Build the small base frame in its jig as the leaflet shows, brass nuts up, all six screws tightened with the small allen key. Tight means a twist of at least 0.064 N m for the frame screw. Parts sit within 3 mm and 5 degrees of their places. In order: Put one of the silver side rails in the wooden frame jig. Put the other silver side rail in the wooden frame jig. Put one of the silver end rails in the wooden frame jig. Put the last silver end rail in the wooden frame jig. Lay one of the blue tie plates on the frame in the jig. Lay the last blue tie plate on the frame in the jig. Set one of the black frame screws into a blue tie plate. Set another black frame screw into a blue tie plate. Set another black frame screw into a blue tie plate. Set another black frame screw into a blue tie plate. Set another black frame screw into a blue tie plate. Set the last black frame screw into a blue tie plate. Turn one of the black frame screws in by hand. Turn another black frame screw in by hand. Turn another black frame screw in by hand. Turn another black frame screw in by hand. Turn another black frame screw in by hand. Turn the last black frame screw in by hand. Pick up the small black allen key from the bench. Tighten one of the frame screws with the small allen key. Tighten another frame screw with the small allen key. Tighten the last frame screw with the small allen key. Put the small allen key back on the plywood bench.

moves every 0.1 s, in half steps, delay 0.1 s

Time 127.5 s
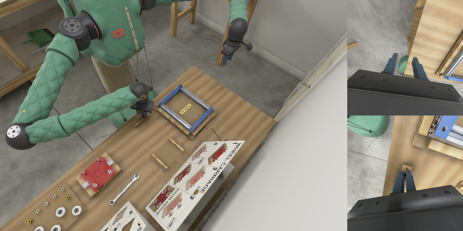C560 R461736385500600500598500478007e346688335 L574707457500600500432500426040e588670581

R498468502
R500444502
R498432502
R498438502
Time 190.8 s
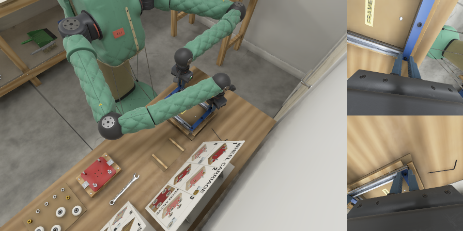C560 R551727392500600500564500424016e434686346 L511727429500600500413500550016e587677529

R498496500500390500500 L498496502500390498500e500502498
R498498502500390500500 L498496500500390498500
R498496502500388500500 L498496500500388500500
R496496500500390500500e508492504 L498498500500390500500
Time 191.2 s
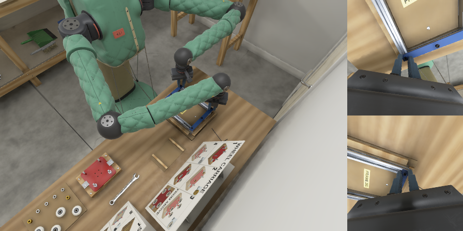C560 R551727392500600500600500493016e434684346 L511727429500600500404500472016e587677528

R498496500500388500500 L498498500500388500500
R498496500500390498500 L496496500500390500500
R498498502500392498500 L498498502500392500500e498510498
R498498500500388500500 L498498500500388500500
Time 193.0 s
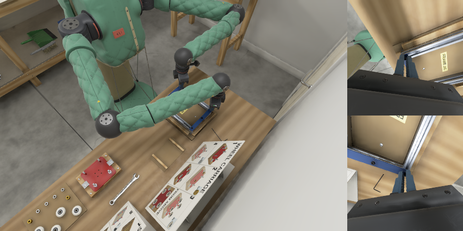C560 R551727392500600500514500599007e434680345 L511727429500600500521500402008e587680528

R498498502500508500500 L498498502500508500500
R498498500500544500500 L498498502500546500500e500496500
R498498500500586500500 L498498502500586500500
R498498500500606500500 L498498502500606498500
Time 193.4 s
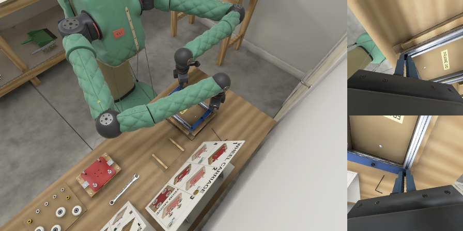C560 R551727392500600500526500597007e434680346 L511727429500600500508500400008e587679529

R498498502500610500500e508514506 L498498502500610498500
R498498502500612500500 L498498502500612500500
R498498502500612500500 L498498502500612500500
R498498502500610500500e508514506 L498498502500610500500e500498500
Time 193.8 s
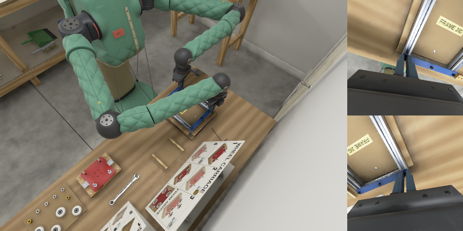C560 R551727392500600500587500549007e434682346 L511727429500600500435500424008e587679529

R498498502500612500500 L498498502500614500500
R498498500500612500500 L498498502500612500500
R498498500500610500500 L498498502500610500500
R498498500500608500500e508514506 L498498502500610498500e498498496
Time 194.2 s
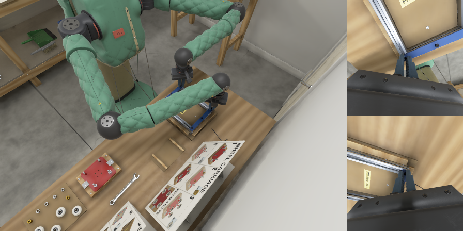C560 R551727392500600500596500471007e434684346 L511727429500600500400500494008e587678529

R498498502500610500500 L498498502500610498500
R498498500500610500500 L498498502500610500500
R498498502500612500500e506516506 L498498502502610500500
R498498500500612500500 L498498502502612500500
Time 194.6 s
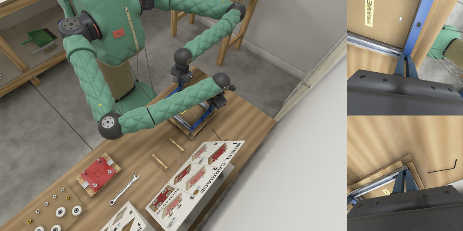C560 R551727392500600500547500412007e434687346 L511727429500600499426500567008e587677529

R498498500500610500500 L498498502500610500500e500498500
R498498500500610500500 L498498502500612500500
R500498500500610498500e504520506 L498498502500610500500
R500498500500612498500 L498498502502612500500
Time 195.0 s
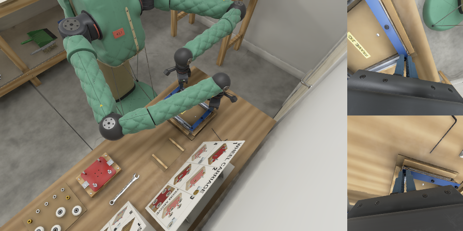C560 R551727392500600500469500405007e435689347 L511727429500600499497501600008e587676529

R498498500500612500500e508518508 L498498502500610500500
R498498500500612500500 L498498502500610500500
R498498500500612498500 L498498502500612500500
R498498500500610498500e506520508 L498498502502612498500e500498496
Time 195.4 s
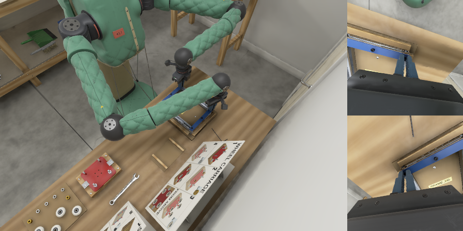C560 R551727392499600500409499457007e435692348 L511727429499600499570501571008e587676529

R498498500500610500500 L498498502500612498500
R498498500500610500500 L498498502500610500500
R498498500500602500500e509524510 L498498502502600500500
R498498500500564500500 L498498502502564498500
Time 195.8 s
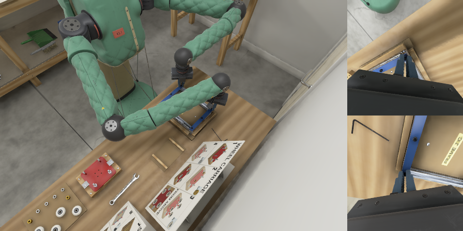C560 R551727392500600500407500536007e435696349 L511727429499600499600501497008e587675529

R498498500500524498509 L498498502500526498509
hold
hold
hold
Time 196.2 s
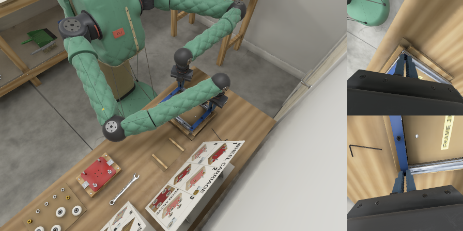C560 R551727392500600500421500562016e435698349 L511727429500600499595500468009e587675529

R498496502500492500500 L498496500500490500500
R498494502500456500500 L498496500500454500500e500500498
R498496502500416500500e506484500 L498496500500414500500
R498496500498394500500 L498496500500394500500
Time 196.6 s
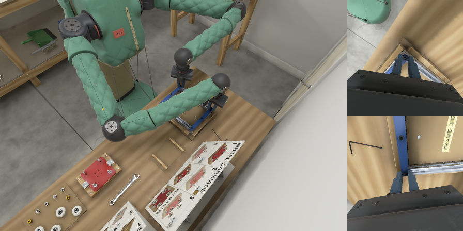C560 R551727392500600500414500551016e435697349 L511728429500600500598500482017e587674529

R498496500498390500500 L496498500500392500500
R496500502500390500500 L496500502500390500500
R498496500500390500500e504488500 L498496500500390500500
R498496500500390500500 L498496500500390500500
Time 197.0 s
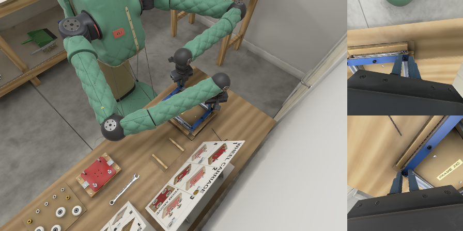C560 R551728392500600500403500474016e435693348 L511728429500600500582500557017e587675528

R498496500500390500500 L498498500500390500500
R496498500500388500500e506488502 L498498500500388500500e502508498
R498496500500392500500 L498498500500392500500
R498496500500388500500 L496496500500388500500
